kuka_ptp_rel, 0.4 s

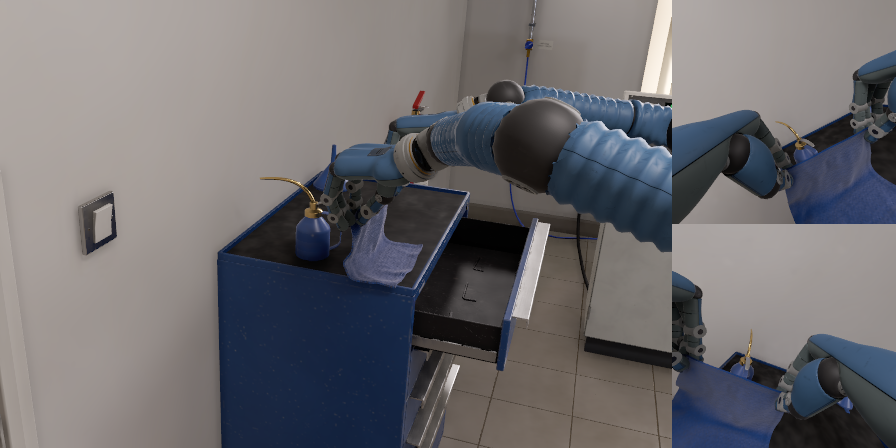R joints 68 73 118 97 63 46 -140, 806 -536 300, 32 17 -93, 95 -13 30, 0, tips 27 64 199, 36 86 201, 7 81 200, -22 81 194. L joints 106 -10 66 67 57 45 -83, 821 -315 300, 25 -29 -92, -94 14 -30, 0, tips 26 -63 198, 37 -85 201, 7 -80 198, -22 -81 194. Torso joints 334. Camera 411 1042 840, 30 -88 -37, -94 -33 4

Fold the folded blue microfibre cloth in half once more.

R: PTP_REL {A1 0.02, A2 -0.04, A3 -0.29, A4 -0.02, A5 -0.20, A6 -0.23, A7 0.21}
L: PTP_REL {A1 -0.10, A2 -0.05, A3 -0.17, A4 -0.18, A5 -0.03, A6 -0.20, A7 0.03}
